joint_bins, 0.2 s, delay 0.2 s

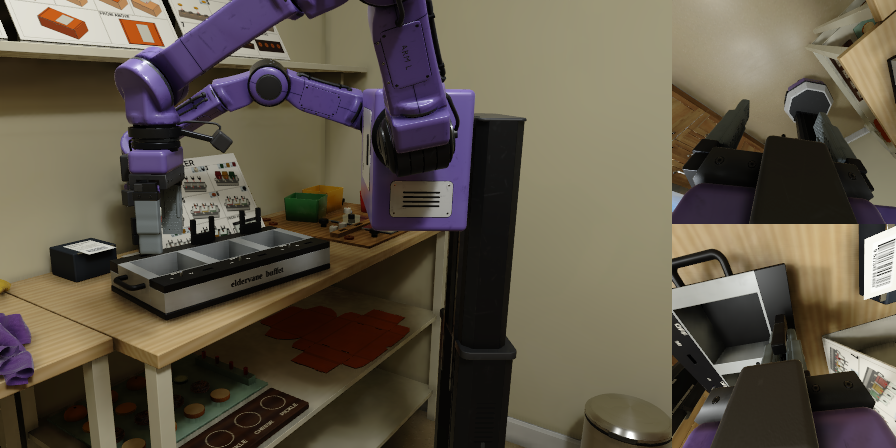R joints 114 -12 -9 57 35 -69 -27, 641 -189 129, -1 0 -100, 71 -70 0, 11. L joints 168 35 2 114 -21 -71 37, 441 340 270, 0 0 -100, 0 -100 0, 94. Torso joints 842. Base. Camera 209 1099 472, -2 -97 -24, -100 2 1

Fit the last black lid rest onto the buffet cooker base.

125 128 128 127 127 129 128 0 128 128 128 128 128 128 128 255 128 128 128 128
